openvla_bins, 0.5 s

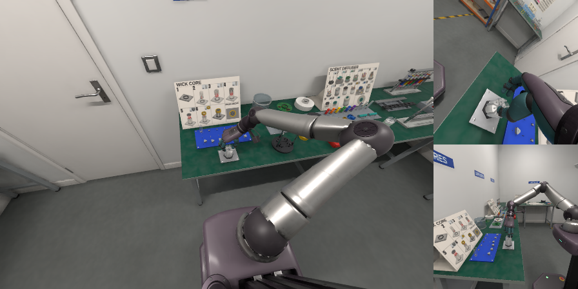R 66 17 788, 0 57 82, -99 14 -10, 31, tips 15 24 125, 24 70 125, 6 70 125, -10 40 65, -22 39 59. Base. Head -9 52. Camera 1517, 0 -62 -78

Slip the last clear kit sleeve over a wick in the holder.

127 126 125 128 128 128 82 128 128 128 128 128 128 128 128 128 128 128 128 128 128 128 128 128 128 128 128
